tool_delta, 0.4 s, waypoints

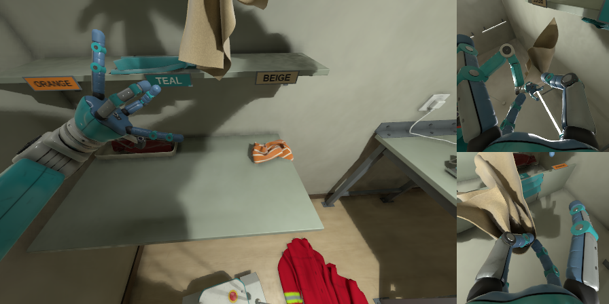R -3 -144 317, -58 59 56, -43 -81 40, 0, tips 0 -8 121, 75 0 122, 0 4 119, -75 0 122. L -137 109 262, 83 -43 34, -13 45 88, 40, tips 0 27 123, 96 0 108, 0 -26 123, -96 0 109. Base. Head -15 45. Camera 1274, 0 71 71, 100 0 0

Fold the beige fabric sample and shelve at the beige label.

R500500500t500524481i500500500m500472474r499500500 L506477519482496511497t500497499i500500500m500504499r500500500 B500500500
